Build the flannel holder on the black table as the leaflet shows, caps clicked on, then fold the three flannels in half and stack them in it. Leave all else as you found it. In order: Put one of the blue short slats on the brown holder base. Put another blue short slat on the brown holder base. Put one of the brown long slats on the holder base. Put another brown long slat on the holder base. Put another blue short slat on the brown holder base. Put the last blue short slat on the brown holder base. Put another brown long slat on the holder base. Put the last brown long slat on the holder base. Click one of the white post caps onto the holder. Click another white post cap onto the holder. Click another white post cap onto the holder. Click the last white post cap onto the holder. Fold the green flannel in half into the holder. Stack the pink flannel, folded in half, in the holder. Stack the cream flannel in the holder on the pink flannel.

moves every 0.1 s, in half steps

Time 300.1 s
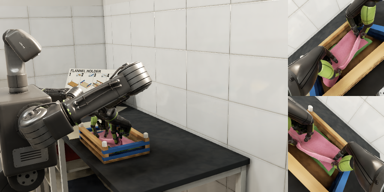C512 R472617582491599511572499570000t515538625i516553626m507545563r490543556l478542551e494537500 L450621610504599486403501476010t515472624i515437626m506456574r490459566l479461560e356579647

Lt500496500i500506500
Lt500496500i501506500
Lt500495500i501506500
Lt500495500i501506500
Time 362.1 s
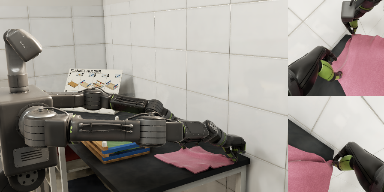C512 R590628550529594517582466546000t514542625i517550625m506545563r490543556l478542551e504573477 L550624580526597502404526492025t515481624i515425625m506457575r490460566l478461560e443577605

L541516520
L525524513501500498500
L509530508
L499528506
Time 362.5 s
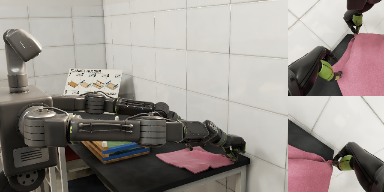C512 R590628550529594517582466546000t514541625i517550625m506545563r490543556l478542551e504573477 L557627583527596502404527494025t514481624i515425625m506457575r490460566l478461560e446579596

L497528510t501500501
R498506503500500500500 L498528511
hold
R501504503 Lt499503501
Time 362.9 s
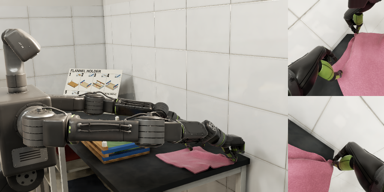C512 R589628550530594517582466546000t514541625i517550625m506545563r490543556l478542551e504573477 L556628583527596502404527494022t516478624i515425625m506457575r490460566l478461560e446580596

Lt499504502
Lt498504502
Lt498505502
Lt498505501
hold
Lt498506501
hold
Lt497506501
Lt497507500
hold
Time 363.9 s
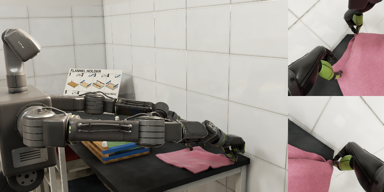C512 R589628550530594517582466546000t514541625i517550625m506545563r490543556l478542551e504573478 L556627583527596502404527494023t516479624i515425625m506457575r490460566l478461560e446580596

R503498499t505534482i507467480 L499528506t497508500i500499500
R507486492499500502500t506535481i508466479 L497522505t497509501
R512476488t506536481i508465479 L497520505
R513470487499500502500
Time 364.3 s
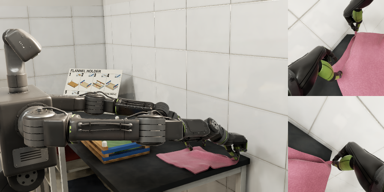C512 R591625549529594517582467546000t514542625i517550625m506545563r490543556l478542551e505572477 L557627583527596502404527494025t515480624i515425625m506457575r490460566l478461560e446580596

R511470490499500502500 L496520507t498509501
R507476492 Lt498510501
R506482494497500501500
R507482492
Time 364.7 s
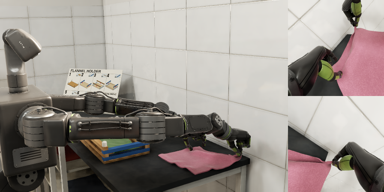C512 R593621547528595515583468546000t514541625i517550625m506545563r490543556l478542551e505570477 L557627583527596502404527493025t515480624i515424625m506457575r490460566l478461560e446580596

R507480492
R507480492 Lt498511501
R507482492499500502500
R507484492
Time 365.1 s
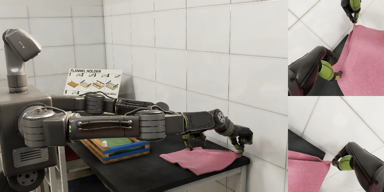C512 R594617545527595515583469547000t514541625i517550625m506545563r490543556l478542551e505569477 L557627583527596502404527493025t515480624i515424625m506457575r490460566l478461560e446580596

R505486491
Lt498512501
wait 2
Lt498513501
R503496495
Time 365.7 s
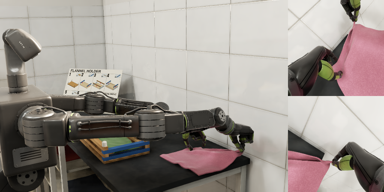C512 R595616545526595515583469547000t514541625i517550625m506545563r490543556l478542551e505568477 L557627583527596502404527493025t515480624i515424625m506457575r490460566l478461560e446580596

R506492494
R507490492
R505490491 Lt497514500
R506488490
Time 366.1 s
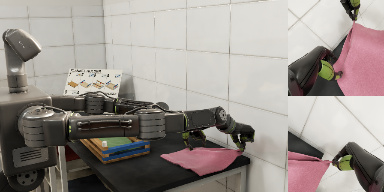C512 R595615544526595515583470547000t514541625i517550625m506545563r490543556l478542551e505568477 L557627583527596502404527493025t515481624i515424625m506457575r490460566l478461560e446580596

R507488488
R507488488
R508486486
R508486486
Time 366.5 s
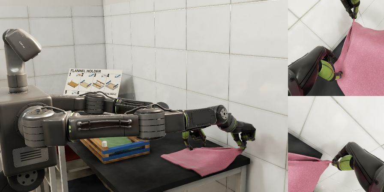C512 R596613544526595516583470547000t515541625i517549625m506545563r490543556l478542551e505567477 L557627583527596502404528493025t515481624i515424625m506457575r490460566l478461560e446580596

R509486485
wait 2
R507492488
Lt497515501
hold
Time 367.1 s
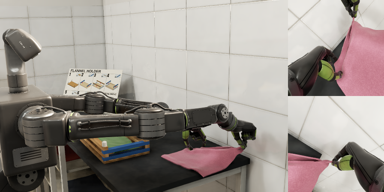C512 R596612543526595516583470547000t515541625i517549625m506545563r490543556l478542551e505567477 L557627583528596502404528493025t515480624i515424625m506457575r490460566l478461560e446580596

R507494488
R508492486
R509490485
R510488483499502497500
R513486482 Lt497516500
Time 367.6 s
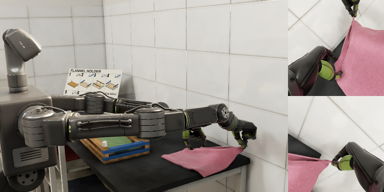C512 R596612543526595516583470547000t515541625i517549625m506545563r490543556l478542551e505567476 L557627583528596502404528493024t515480624i515424625m506457575r490460566l478461560e446580596

R513486482500502496500
R511486481t504537480
R511484478 Lt496518500
R512484479 Lt496519500
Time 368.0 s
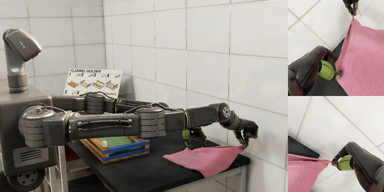C512 R597610542527595516583469547000t516540625i517549625m506545563r490543556l478542551e505567476 L557628583528596501404528493022t517478624i515424625m506457575r490460566l478461560e446580596

R511486481 Lt495520500
L491518506t495521500
R508490484 Lt494522500
Lt494523500
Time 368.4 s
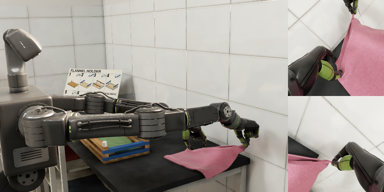C512 R598610541527595516583469547000t516540625i517549625m506545563r490543556l478542551e505566476 L557628582528596502404528493022t517478623i515424625m506457575r490460566l478461560e446580596

Lt495516501i500501500
Lt498502501i501507499m500500499r500499499l501500499
R502494492499502497500 Lt499491499i501514497m501500497r500500497l501500497
Lt500484497i502519495
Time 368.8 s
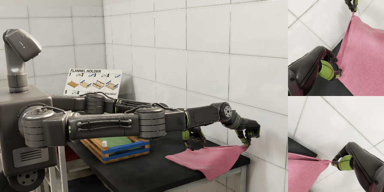C512 R599609540528595516583468546000t515541625i517549625m506545563r490543556l478542551e505566475 L557629582527596502404527493011t518471622i516435623m506457572r491460564l479461558e446580596

Lt499490499i501512498m500500497r500500497l501500497
Lt496516503i498487503m500500502r499500502l500500502
Lt495525505i498482504l500500502
Lt495528504r500500502
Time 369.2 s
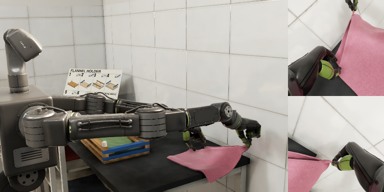C512 R599609539528595516583468546000t515541625i517549625m506545563r490543556l478542551e505566475 L557629583528596502404528494012t517469622i515427625m507457574r490460565l479461559e446580596

Lt495527503r500500501l500500501
Lt495528502
Lt495528501
Lt495528500
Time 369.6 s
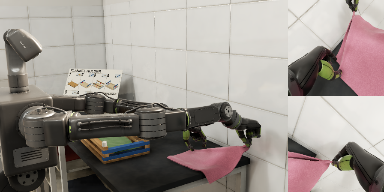C512 R599609539528595516583468546000t515541625i517549625m506545563r490543556l478542551e505566475 L557628583528596502404528494021t516477624i515425625m507457574r490460566l479461559e446580597

Lt495527499
Lt495527499
Lt496527499
hold
Lt496526499
hold
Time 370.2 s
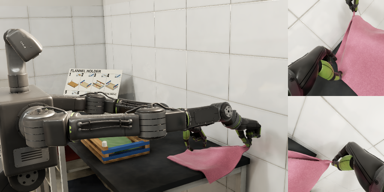C512 R599609540528595516583468546000t515541625i517549625m506545563r490543556l478542551e505566475 L557628583528596502404528494026t515481623i515425625m507457574r490460566l479461559e446580596

Lt497525499
Lt497524499
Lt497523499
Lt498521499
Lt498520499
Lt498519499
Lt498518500
Lt498517500
Lt498516500
Lt498515500
Lt498513500
Lt499512500
hold
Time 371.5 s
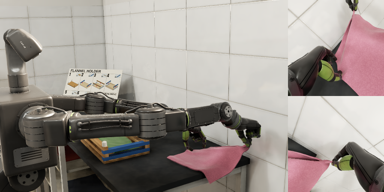C512 R599609540528595516583468546000t515541625i517549625m506545563r490543556l478542551e505566475 L557629583528596502404528493024t516480621i515425625m507457574r490460566l479461559e446580597

hold
Lt498512501
Lt498511501
hold
Lt498510501
hold
Lt499509502
hold
Lt499508502
hold
L493504503t498509502
R496500502 L493490503e500488504
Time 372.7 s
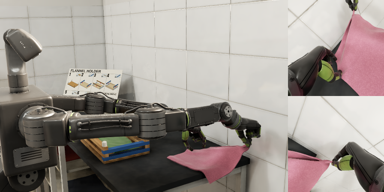C512 R599609540528595516583468546000t515541625i517549625m506545563r490543556l478542551e505566475 L557629583527596502404527493022t516478621i515425625m507457574r490460566l479461559e446580597

R493504503 L495474501499498502500
R492506505 L490474494495492509500t498508502
R491504504499500502500 L487484483489486514500t500501501
R490506505 L486492480487482518500t501496501
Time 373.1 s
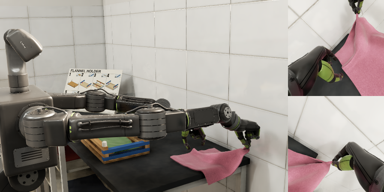C512 R599611540527595515583469546000t514541625i517549625m506545563r490543556l478542551e505566475 L555625581520598498403519485031t514487624i515425625m507457574r490460566l479461559e446576596

R491506506 L487494483488480521500t501495501
R491506506 L487494483488480521500
R491504506 L485496482489482519500
R492504505 L486506489493490512500t500499500
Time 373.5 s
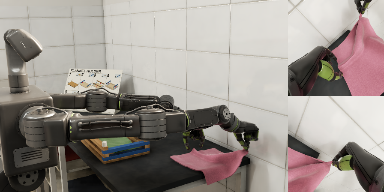C512 R598613541527595515583469546000t514541625i517549625m506545563r490543556l478542551e505567475 L553625577506599491404504471027t515482625i515425625m507457574r490460566l479461559e450574585

R492504505499500502500 L490514494
R495502504 L491512499
hold
R496498500
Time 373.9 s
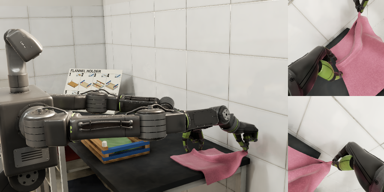C512 R598614542526595515583470546000t514541625i517549625m506545563r490543556l478542551e505567477 L552627576506599491405503470026t515482624i515425625m507457574r490460566l479461559e450575584

L496496500
hold
R496496500
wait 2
L493496500
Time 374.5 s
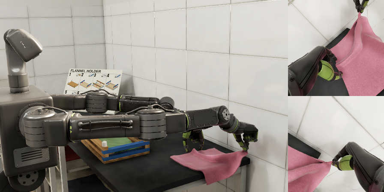C512 R597614542526595515583470546000t514541625i517549625m506545563r490543556l478542551e505567476 L553627576506599491404503471026t515482624i515425625m507457574r490460566l479461559e450575583

R496494500 L492496502
hold
R495496501
hold
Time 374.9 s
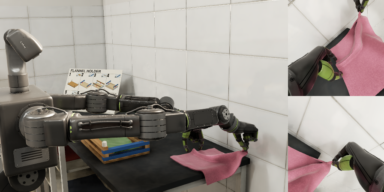C512 R597613542526595515583470546000t514541625i517549625m506545563r490543556l478542551e505567476 L552627577506599491404503471026t515482624i515425625m507457574r490460566l479461559e450575584

hold
hold
L498498492494500499500
L503498483487500494500
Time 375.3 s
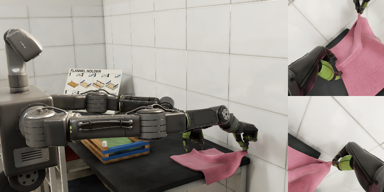C512 R597613542526595515583470546000t514541625i517549625m506545563r490543556l478542551e505567476 L553627575507599488404503470026t515482624i515425625m507457574r490460566l479461559e450575584

L505500480485500493500
L506500483484500495500
L503502488
L497506493
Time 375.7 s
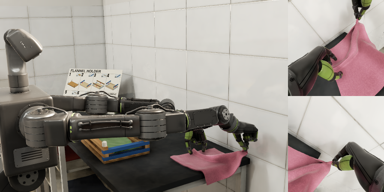C512 R597613542526595515583470546000t514541625i517549625m506545563r490543556l478542551e505567476 L555628572509597480405503470026t515482624i515425625m507457574r490460566l479461559e450576577

hold
hold
L495496501
hold
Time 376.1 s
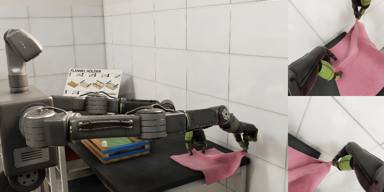C512 R597613542526595515583470546000t514541625i517549625m506545563r490543556l478542551e505567476 L555629572510597480405503470026t515482624i515425625m507457574r490460566l479461559e451576575

L494496499
Lt500495500i500505500
hold
Lt500495500i500505500
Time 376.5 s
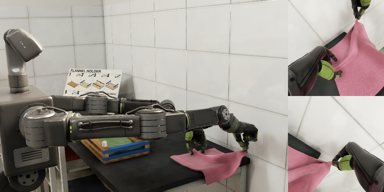C512 R597613542526595515583470546000t514541625i517549625m506545563r490543556l478542551e505567476 L555629572510597480405503470020t515478625i515429625m507457574r490460566l479461559e451575575

Lt500496500i500505500
Lt500496500i500505500
Lt500495500i500505500
Lt500495500i500505500
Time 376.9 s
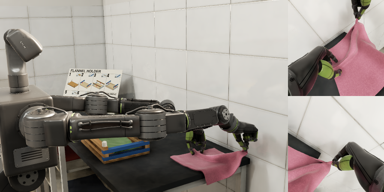C512 R597613542526595515583470546000t514541625i517549625m506545563r490543556l478542551e505567476 L555629572510597480405503470012t515473625i515434625m507457574r490460566l479461559e451575575

Lt500495500i500505500
Lt499495500i500505500
Lt500495500i501505500
Lt500495500i501506500
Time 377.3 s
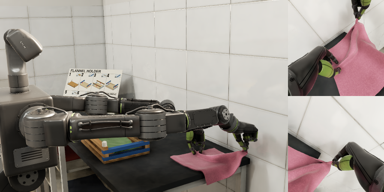C512 R597613542526595515583470546000t514541625i517549625m506545563r490543556l478542551e505567476 L555629572510597480405503470003t515467625i516440626m507457574r490460566l479461559e451575575

Lt500495500i501506500
Lt500495500i500506500
Lt500495500i501506500
Lt500494500i501506499
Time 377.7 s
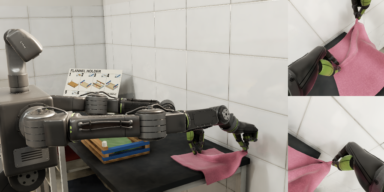C512 R597613542526595515583470546000t514541625i517549625m506545563r490543556l478542551e505567476 L555629572510597480405503470000t515464625i516445626m507457574r490460566l479461559e451575575

Lt500492499i501507498
Lt500490499i501505499
Lt500492497i501508497
Lt501488496i502513496m500500498r500499498l500499498
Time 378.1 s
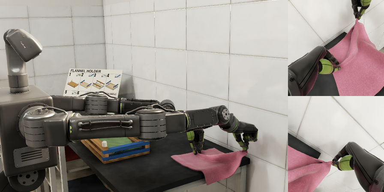C512 R597613542526595515583470546000t514541625i517549625m506545563r490543556l478542551e505567476 L555628572510597480405503470000t515462626i516444627m507457574r490460566l479461559e451575575

Lt501485494i502518494m500500497r500500497l501500497
Lm500500497r500500497l501500497
Lm500500497r500500497l501499497
Lm500500497r500500497l501499498
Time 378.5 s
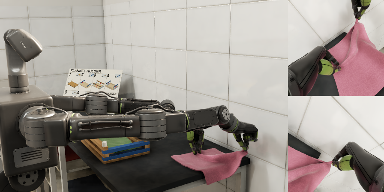C512 R597613542526595515583470546000t514541625i517549625m506545563r490543556l478542551e505567476 L555629572510597480405503470000t515463626i516446626m507457570r490460562l479460555e451575575

Lm500500497r500500497l500500498
Lm500500497r500500497l500500498
Lm500500497l500500498
Lm500500497r500499497l500499498
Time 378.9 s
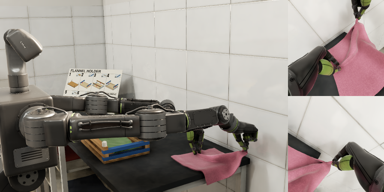C512 R597613542526595515583470546000t514541625i517549625m506545563r490543556l478542551e505567476 L555629572510597480405503470000t515463626i516446626m507457566r490460559l479460553e451575575

Lm500500497l500499498
Lm500499498
Lr500499499l500499499
Lm500499499
R495498501 Lm500499499r499499499e497504512
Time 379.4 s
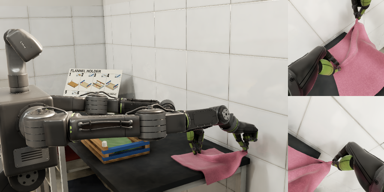C512 R597613542526595515583470546000t514541625i517549625m506545563r490543556l478542551e505567476 L555628571510597480405503470000t515463626i516446626m507455563r490459557l478458551e451575575

R491504504e502502501 L489494507500498500500r499499499
R486510508e499498502 L476496513502498501500r500498499e489508584
R483512513500500500500 L469496516504498500500
R482516515 L469500516504498500500r500499500
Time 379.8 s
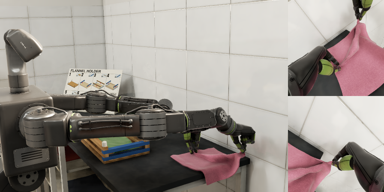C512 R595616544526595515583470546000t514541625i517549625m506545563r490543556l478542551e505567476 L551628574510598482405504469000t515463626i516446626m507455563r490457556l478458551e448577590

R484512511 L474496512503498502500
R485514510499500502500 L474496512503498502500
R484514511 L476496513503498502500
R482514515 L475496515503498502500
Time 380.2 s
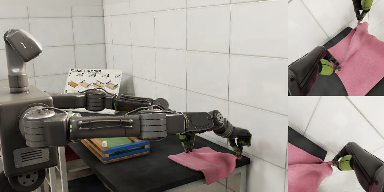C512 R592620546525596514583471547000t514541625i517549625m506545563r490543556l478542551e505568476 L547628577509598485406503467000t515463626i516446626m507455563r490457556l478458551e446576598

R483512513 L475496515503498502500
R484512511499500502500 L475498515503498502500
R484514511 L477498514503498502500
R486514512 L476498513503498502500
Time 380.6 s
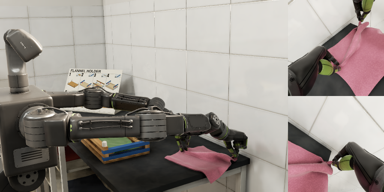C512 R590624549525596514584472547000t514541625i517549625m506545563r490543556l478542551e505569477 L542628580508599488406503465000t514463626i516446626m507455563r490457556l478458551e443575604

R486514512 L475496515503498502500
R483514513499500502500 L476496516
R483514513 L476498516503498502500
R484512511 L477498514503498502500
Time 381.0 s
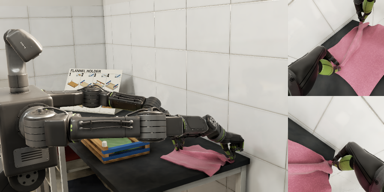C512 R587627551524596514584472547000t514541625i517549625m506545563r490543556l478542551e505570478 L537628583507599491407503464000t514463626i516446626m507455563r490457556l478458551e440575610

R489508507 L483498509
L492498505
hold
hold
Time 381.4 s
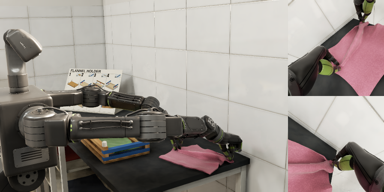C512 R586628552524596514584472547000t514541625i517549625m506545563r490543556l478542551e505570478 L536628584506599491407502464000t514463626i516446626m507455563r490457556l478458551e439574611

hold
hold
L500498500
hold
hold
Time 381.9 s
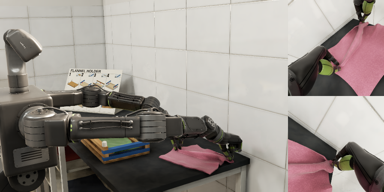C512 R586628552524596514584472547000t514541625i517549625m506545563r490543556l478542551e505570478 L536628584506599491407502464000t514463626i516446626m507455563r490457556l478458551e440574611

hold
hold
R504498505
R509498512502502497500
R511498516503502495500 L498498499
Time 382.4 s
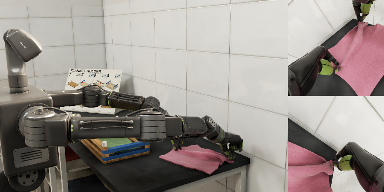C512 R588628554525596514584471546000t514541625i517549625m506545563r490543556l478542551e504571480 L536628584506599491407502464000t514463626i516446626m507455563r490457556l478458551e440574611

R511496516501500494500
R510496518 L496496500
R508496519503500495500 L496496500
R508494519503500495500
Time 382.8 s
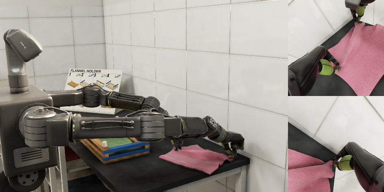C512 R590627558528595516583468546000t514541625i517549625m506545563r490543556l478542551e504572485 L536628584506599491407502464000t514463626i516446626m507455563r490457556l478458551e440574611

R510494515503500495500 L497496498
R505496510
hold
hold
R497496498
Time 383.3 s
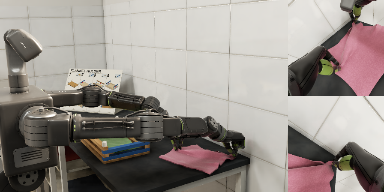C512 R592627560529594517582466546000t514541625i517549625m506545563r490543556l478542551e503574489 L536628584506599491407502464000t514463626i516446626m507455563r490457556l478458551e440574611

Rt505536481i507467479
Rt504525488i505477488m500499503r500499502l500499501
Rt502503497i501500498m500498507r500499504l501498505
Rt501487499i498516500m500499506r500497507l500499506
Rt501484500i498519501m500499508r500498507l501498507
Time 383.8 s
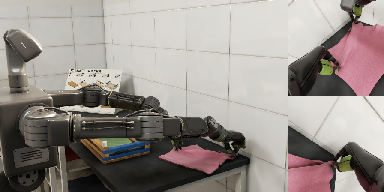C512 R592627560529594517582466546000t514538624i517554625m506543568r490541560l478540555e503574489 L536628584506599491407502464000t514463626i516446626m507455563r490457556l478458551e440574611

Rt501484500i497518500m500500503r500499505
Rt500493500i499507500m500500502r500500502
Rt500499500i500501500m500500502r500500502
Rt500502500i500498500m500500502
Ri500498500
